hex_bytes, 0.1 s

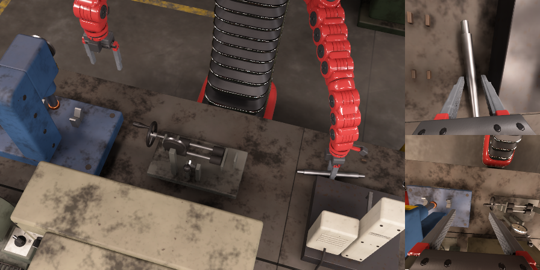R -303 1094 899, 0 100 0, 96 0 -28, 80. L 486 1452 677, 5 98 -17, -9 -16 -98, 40. Camera 2312, 1 87 50, 100 -1 0

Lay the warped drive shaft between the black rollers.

7FF8028008008007FF0007F87F98018008007FFFFE
